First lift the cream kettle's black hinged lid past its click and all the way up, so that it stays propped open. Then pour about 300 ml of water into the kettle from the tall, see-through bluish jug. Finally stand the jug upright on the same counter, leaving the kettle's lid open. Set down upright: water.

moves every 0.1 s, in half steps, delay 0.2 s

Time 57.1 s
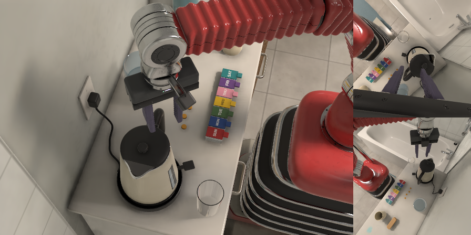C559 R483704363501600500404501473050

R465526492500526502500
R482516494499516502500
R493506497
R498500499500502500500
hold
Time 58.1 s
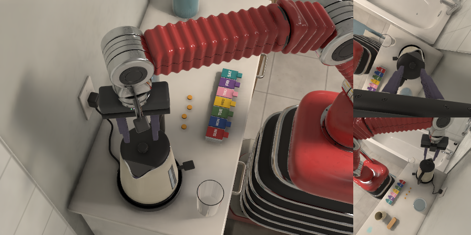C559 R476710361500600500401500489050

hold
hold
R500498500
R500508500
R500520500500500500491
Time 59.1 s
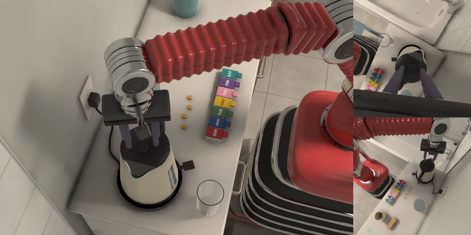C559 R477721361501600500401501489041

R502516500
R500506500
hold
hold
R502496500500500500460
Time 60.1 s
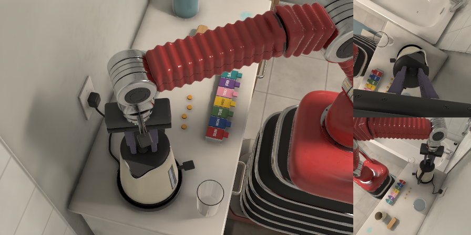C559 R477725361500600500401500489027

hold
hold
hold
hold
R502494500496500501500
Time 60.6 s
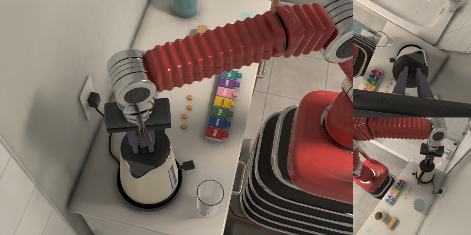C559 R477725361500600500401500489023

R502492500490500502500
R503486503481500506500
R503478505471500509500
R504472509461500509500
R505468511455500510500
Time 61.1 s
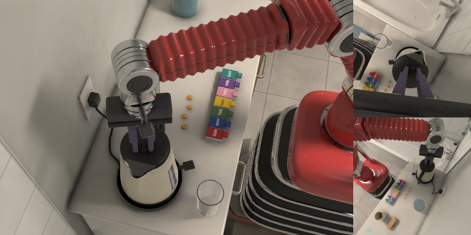C559 R477722362496599484401494489023

R508466515451500511500
R508466519449500512500
R509468521447500510500
R509470522445500511500
R510474526445500511500
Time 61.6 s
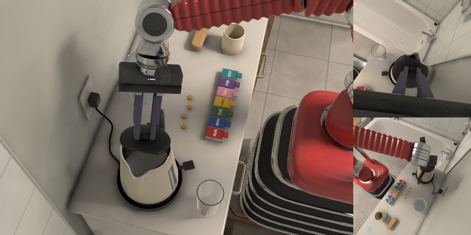C559 R478716366487583446402481494023

R509474529445500511500
R509478531445500511500
R511480530447500512500
R511482530449500512500
R509484529453500511500
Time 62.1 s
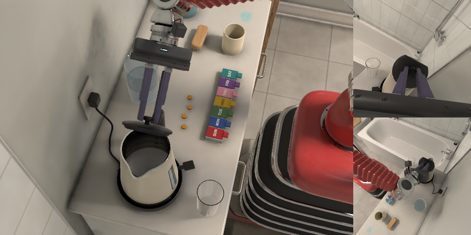C559 R480711373479546414405469507023

R506488527459500510500
R505490521467500508500
R506492515479500505500
R504492507488500503500
R503490503
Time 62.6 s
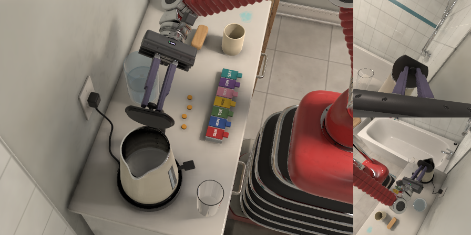C559 R481710379476514404408466518023

R502490501496498501500
hold
hold
R500492502498500500523
hold
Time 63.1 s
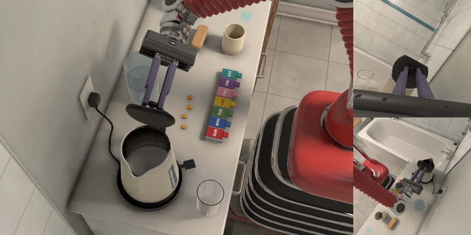C559 R481710380477512404408466518023

hold
hold
hold
R502500500
hold
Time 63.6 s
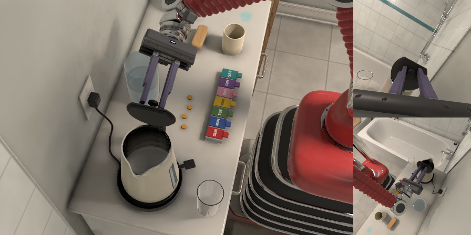C559 R481709380477512403408466518042

hold
hold
hold
hold
R502496508500502500540
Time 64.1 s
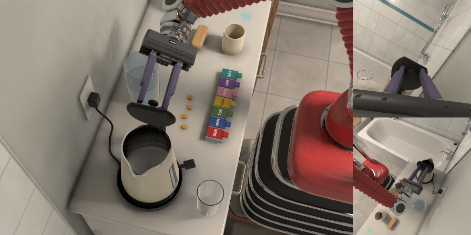C559 R481709380477511403408466518046

R506498519500504498540
R513502538500508498540
R519510557501514496540
R526518578501526494540
R533528589502536491540
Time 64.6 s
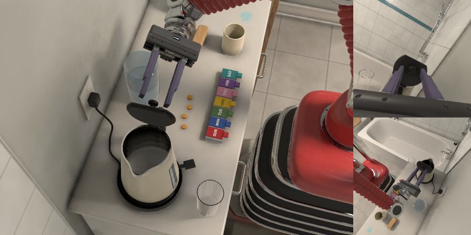C559 R484711390469512406409468526064

R536536594502542489540
R536544594501546487540
R534552595499548486537
R534556593498548484500
R528564592498548482500
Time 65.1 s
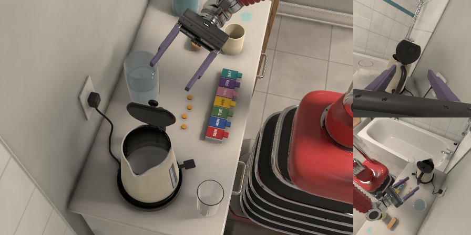C559 R492721412439516422421476557104

R521572590497548480500
R509584582495548479500
R496592573495546479500
R483596559495542479500
R474590547495536479500
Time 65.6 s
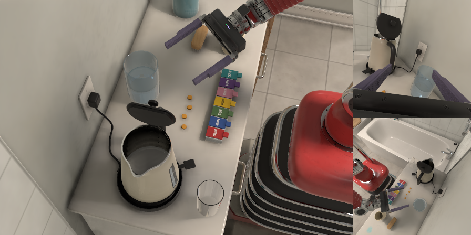C559 R496744436415527456452492587123

R468576532496530482500
R470558519496524484500
R476536510498516490500
R482516504499510494500
R492506500
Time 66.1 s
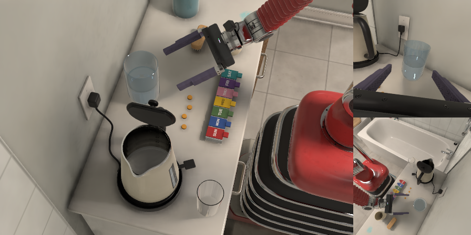C559 R489760442411537473471500596123

hold
hold
R500496500
R498498500
R487502497
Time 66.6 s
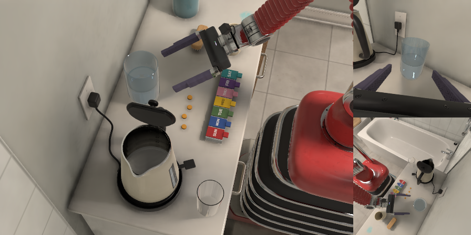C559 R488761442411537474472500596123

R471510492
R451522485
R433530479
R422534475
R422532475500500500492
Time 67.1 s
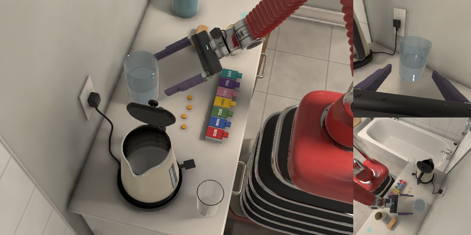C559 R479765439411538474472500596123

R432528481
R445520486
R463510490
R480504492
R493500497
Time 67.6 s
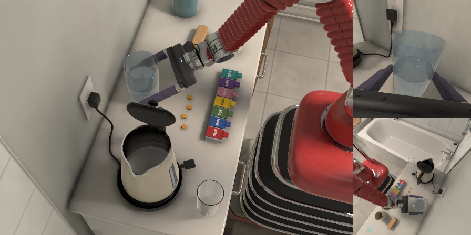C559 R462773434411538474472500596115

R498498500
hold
R500496500500500500460
R502496500500500500460
R502496500500500500460
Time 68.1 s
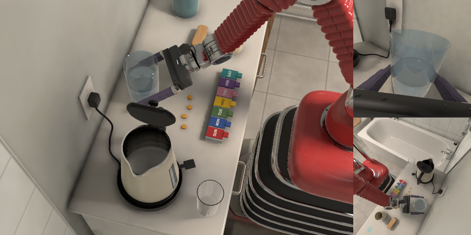C559 R461773434411538474472500596115

hold
R500496500500500500460
R500496500500500500460
R500496500500500500490
R500496500500500500490
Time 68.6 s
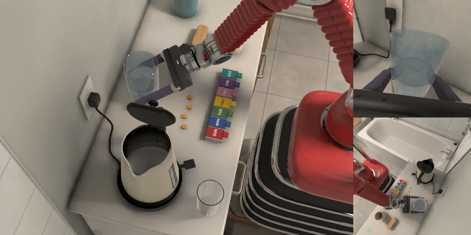C559 R461773434411538474472500596100

R500496500500500500490
hold
hold
hold
hold
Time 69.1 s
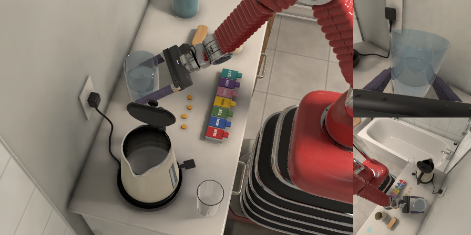C559 R461773434411538474472500596100

R501486498
R503472495
R508446492
R517426486500498500500
R531404476500494500500
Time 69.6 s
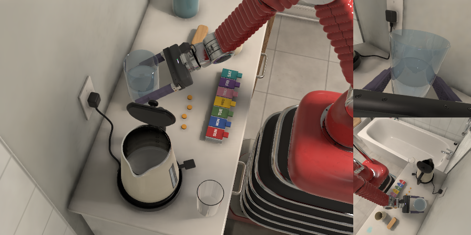C559 R463767433411538474472501596100

R544392467500490500500
R556388456500488500500
R564390448500488502500
R574394440500486502500
R579398432498484500500
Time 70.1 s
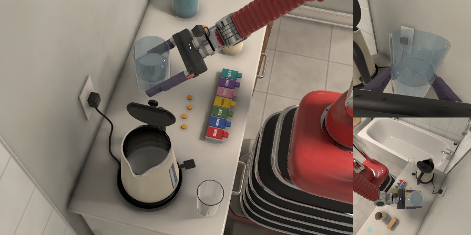C559 R474743424413538468465500594100

R581404424498484499500
R579410416498482499500
R575420409493482497500
R572430403488482494500
R570440393486482491500
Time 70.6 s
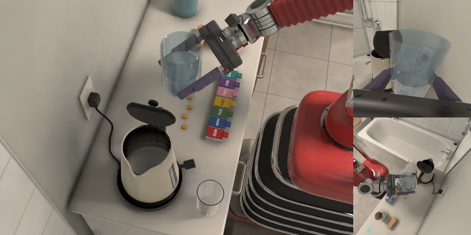C559 R494720404419538455453503588100

R567446384481480488500
R555458376478480487500
R542470371476480483500
R527488368473480480500
R513502370472482478500
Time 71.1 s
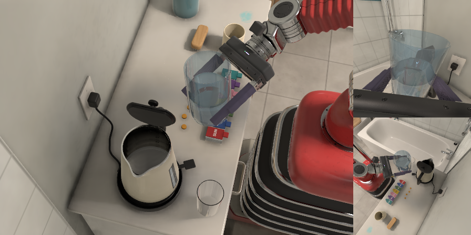C559 R510710373432537437441523577100

R491520373472484478500
R472532381472486478500
R457540397474488477500
R452540417479492478500
R451536440481496482500
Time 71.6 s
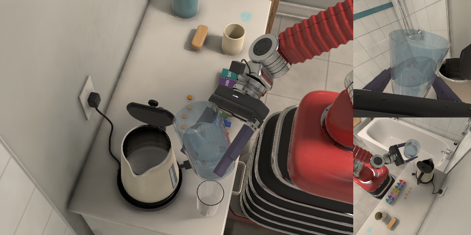C559 R505717340450532420440554559100

R456530461484500485500
R468518479489500490500
R480508492494500493500
R489498498
hold
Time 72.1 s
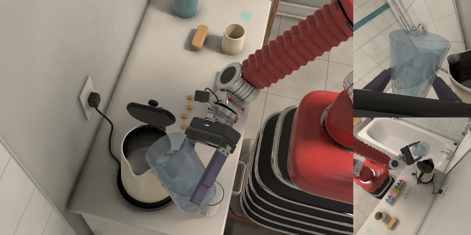C559 R497724332454529416445565553100

hold
hold
R500492502495500497500
R500488502492500494500
R499484502487500487500
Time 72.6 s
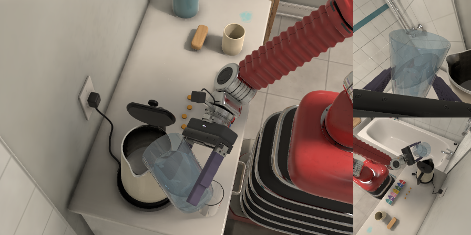C559 R496724332454528416447568551100

R497480503481500482500
R497482505479500478500
R499486502478500476500
R500492500479500478500
R501496498479500480500
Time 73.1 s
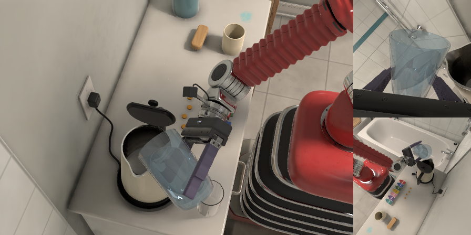C559 R496721333458522412459582540100

R501496498484500483500
R502492500487500487500
R502492500492500492500
R500492500495500495500
R500492500497500497500
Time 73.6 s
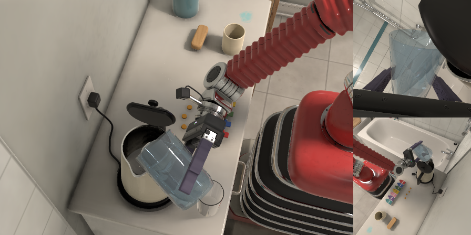C559 R496720332461515409472592527100

R500492502497500497500
R500492502497500497500
R500492502497500497500
R502492500495500497500
R502492500495500495500
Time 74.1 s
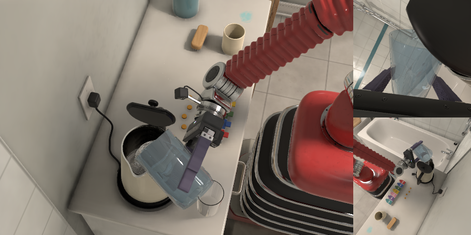C559 R496720333461513409475594524100

R500492500497500495500
R500492502497500497500
R500492502497500497500
R500492500495500497500
R500490500495500497500
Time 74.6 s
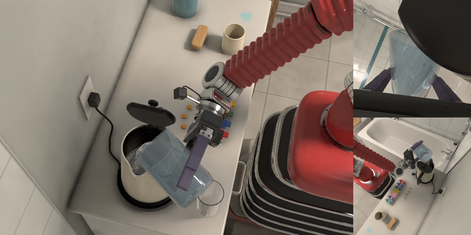C559 R496719333462511408479596520099

R500492500497500497500
R500492500497500497500
R498492500497500495500
R499492502495500495500
R500490502495500497500
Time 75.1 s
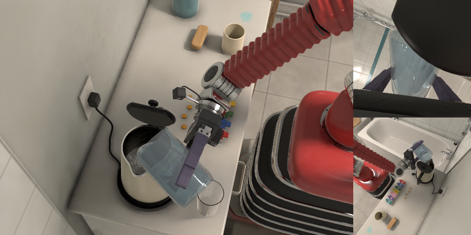C559 R495718333462509408483597517099

R500490500497500497500
R500492500497500497500
R500492500497500497500
R500494500495500497500
R500494500497500497500
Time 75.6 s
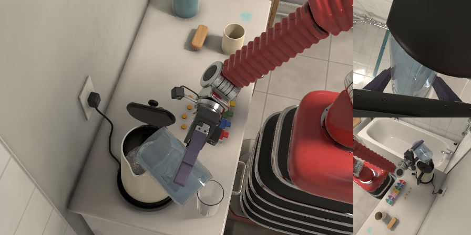C559 R495717333462507408486598513099

R502496500500500500500
R503502497508500508500
R503512497519500518500
R504518499527500527500
R502516500532500533500
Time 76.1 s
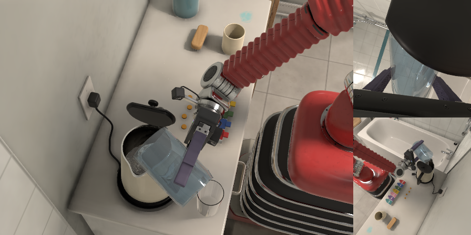C559 R495719333462511408479596520099

R498508500535500535500
R499500502532500533500
R500498502524500525500
R502498500514500515500
R502498500
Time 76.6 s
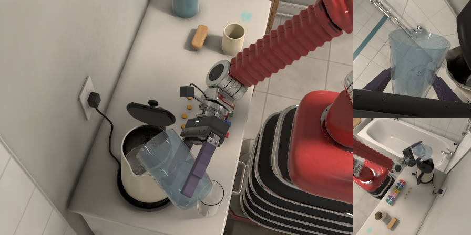C559 R495721333457523412456579542099

R502496500502500501500
hold
hold
hold
hold
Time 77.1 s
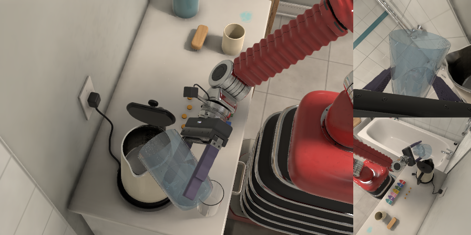C559 R495721333457524413454577544099

hold
hold
R512492506503500503500
R526484513508500508500
R546468530516502517500
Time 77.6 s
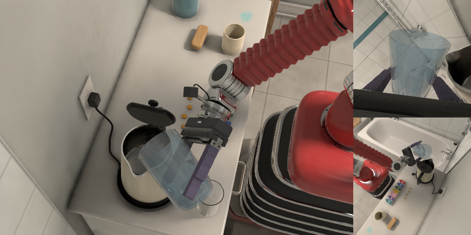C559 R497721334456525413452575545099

R559456552524504523500
R561452576529506528500
R553454594532508530500
R536462611532512530500
R516472622533514527500
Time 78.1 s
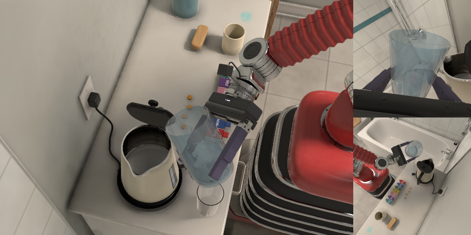C559 R510712349447532421442554561099

R495490628533516525500
R479504630532518523500
R460520628530518522500
R445532626527518518500
R434546620524518515500
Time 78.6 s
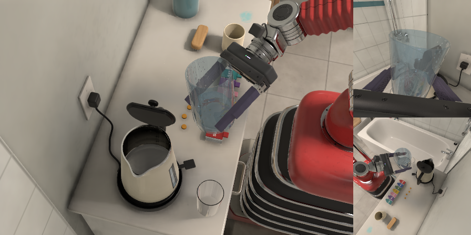C559 R508711381429537440443520579099

R432554614521520511500
R428566605514520509500
R427574593509518504500
R421582584504518501500
R420584578502516501500
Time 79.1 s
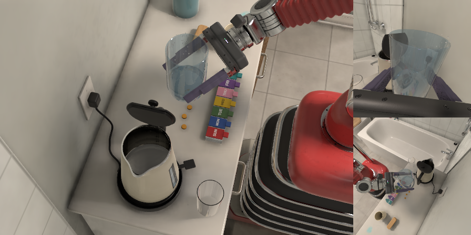C559 R490727409418538457454502589099

R420588572500516500500
R425588565500516500500
R433586555500516500500
R443586546500514500500
R455582535500510500500
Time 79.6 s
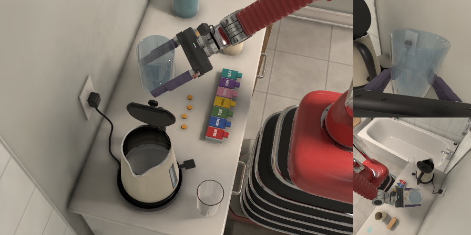C559 R469752428412537470468501595099

R465576527502508500500
R477564518
R486554511
R494540508
R497526505
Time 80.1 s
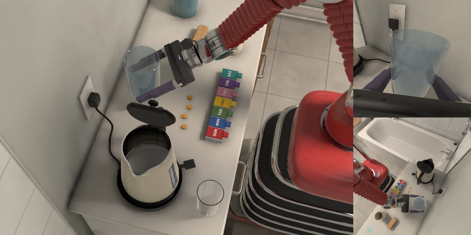C559 R462770433411538474472500596099

R499510502
R500502502
hold
hold
R500496500
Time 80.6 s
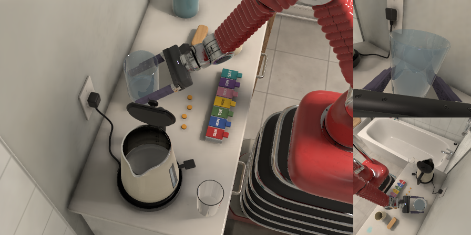C559 R462773434411538474472500596099

hold
R500496500498500500524
hold
hold
hold
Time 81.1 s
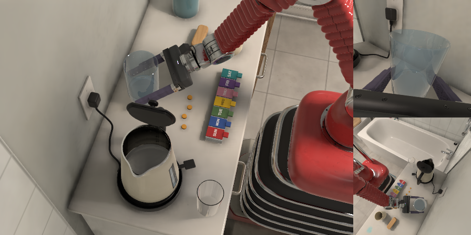C559 R461773434411537474472501596099

hold
hold
hold
hold
R502498500
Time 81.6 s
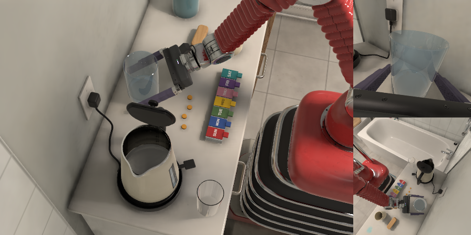C559 R461773434411537474472501596123

R513494503
R529486508
R551472517
R571460522
R586444525
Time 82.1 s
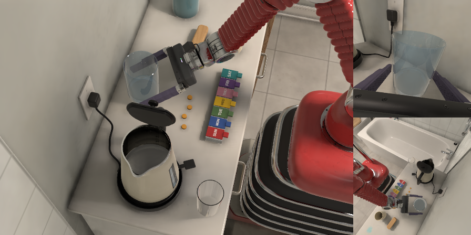C559 R469769436411537474472501596123

R590434526
R584426526
R573426524
R553440516
R533462509
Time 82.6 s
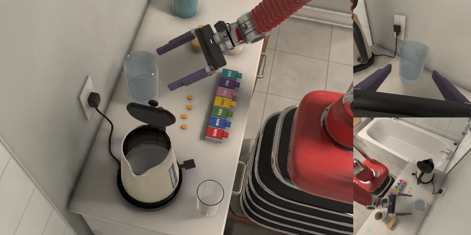C559 R489754442411537474472501596123

R513482503
hold
R500496500
hold
hold
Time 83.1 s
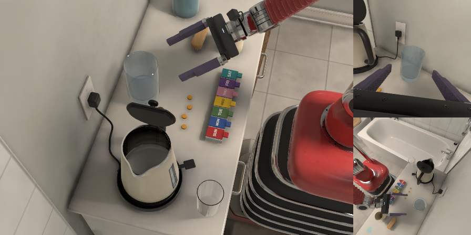C559 R493749444411537474472501596123

hold
hold
hold
hold
hold
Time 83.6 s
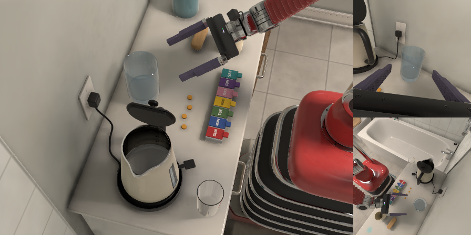C559 R493749444411537474472501596123

hold
hold
hold
hold
hold
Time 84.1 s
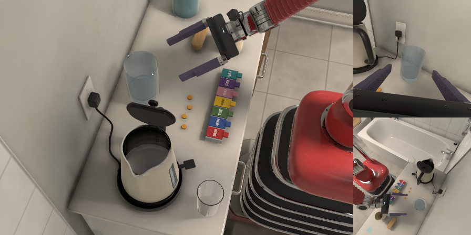C559 R493749444411537474472501596123

hold
hold
hold
hold
hold
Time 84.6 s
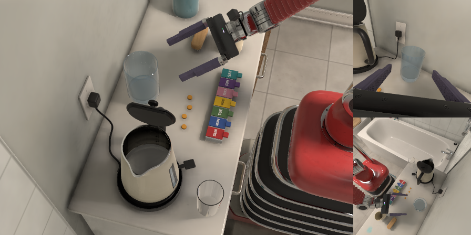C559 R493749444411537474472501596123

done
